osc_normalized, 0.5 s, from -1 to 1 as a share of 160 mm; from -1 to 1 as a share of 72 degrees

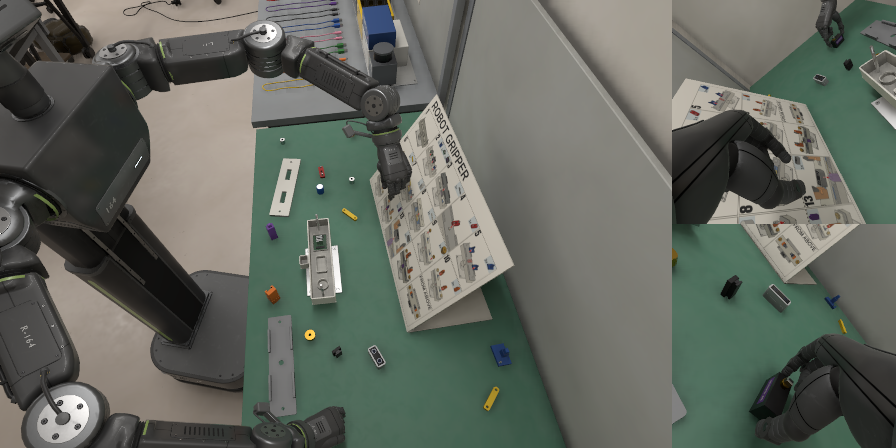R 597 -342 26, 1 0 -100, 78 63 1, 34, tips 12 7 105, 13 71 105, 5 37 63, -8 34 56, -18 33 51. L 659 150 199, -1 0 -100, -47 88 0, 12, tips 13 -22 105, 13 -56 106, 5 -36 62, -8 -33 56, -18 -33 50. Base. Camera 690 -424 912, -16 54 -83, 98 18 -7

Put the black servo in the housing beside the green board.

[0.000, 0.000, 0.000, 0.000, 0.000, 0.000, 0.42, -0.002, 0.048, -0.002, -0.004, -0.048, 0.000, 0.000, 0.000, 0.000, 0.000, 0.000, 0.000, 0.000, 0.000, 0.000, 0.000, 0.000, 0.000, 0.000, 0.000, 0.000, 0.70, 0.000, 0.000, 0.000, 0.000, 0.000, 0.000, 0.000, 0.000, 0.000, 0.000, 0.000, 0.000, 0.000, 0.000, 0.000, 0.000, 0.000, 0.000]
